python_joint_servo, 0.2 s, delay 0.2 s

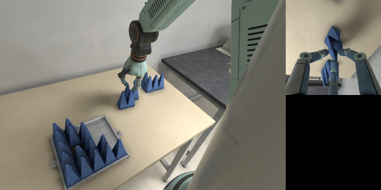R joints -8 15 117 -4 31 7, 448 59 127, 17 1 -98, 98 6 17, 30, tips 0 -23 146, 20 12 146, -20 12 146. Torso joints 274. Base. Camera -44 269 538, 66 -37 -65, -38 -92 13
arm.servo_j([-0.137, 0.256, 2.033, -0.063, 0.541, 0.127])
arm.gripper.move(0.030)
arm.move_thumb(0.000, -0.023, 0.146)
arm.move_index(0.020, 0.012, 0.146)
arm.move_middle(-0.020, 0.012, 0.146)
torso.move(0.274)
base.move(0.000, 0.000, 0.000)

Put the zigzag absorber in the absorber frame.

arm.servo_j([-0.136, 0.314, 2.051, -0.072, 0.465, 0.136])
arm.move_index(0.020, 0.011, 0.146)
